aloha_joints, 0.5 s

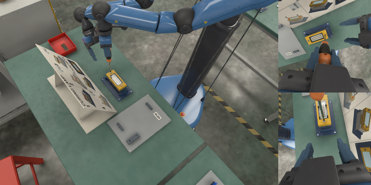R joints 26 21 67 32 -103 -113, 512 -297 952, 0 57 -82, 100 0 0, 68. L joints -44 47 52 0 -100 11, 522 -203 1080, -1 1 -100, -54 -84 -1, 31. Torso joints 845. Base. Camera 844 347 1824, -35 -34 -88, -76 65 5
[-0.760, 0.826, 0.903, -0.006, -1.742, 0.185, 0.33, 0.450, 0.363, 1.174, 0.558, -1.792, -1.965, 0.72, 0.845, 0.000, 0.000, 0.000]

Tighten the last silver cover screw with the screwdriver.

[-0.759, 0.820, 0.915, -0.002, -1.747, 1.043, 0.00, 0.449, 0.362, 1.175, 0.558, -1.792, -1.964, 0.72, 0.845, 0.000, 0.000, 0.000]
